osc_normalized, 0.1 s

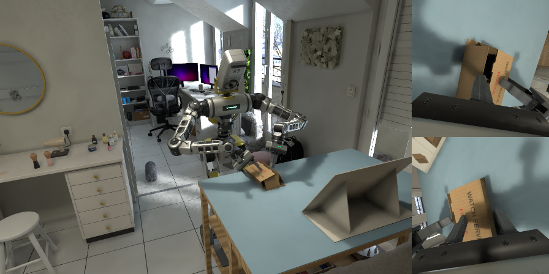R 472 -34 56, 33 57 -75, 3 -80 -60, 61. L 472 70 80, 27 -38 -88, 2 -91 41, 0. Base. Camera 1531 -632 724, -89 28 -35, 32 94 -6

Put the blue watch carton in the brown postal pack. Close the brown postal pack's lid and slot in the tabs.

[0.001, 0.012, 0.003, -0.087, -0.002, 0.001, -0.10, 0.000, 0.000, 0.000, 0.000, 0.000, 0.000, 1.00, 0.000, 0.000, 0.000]
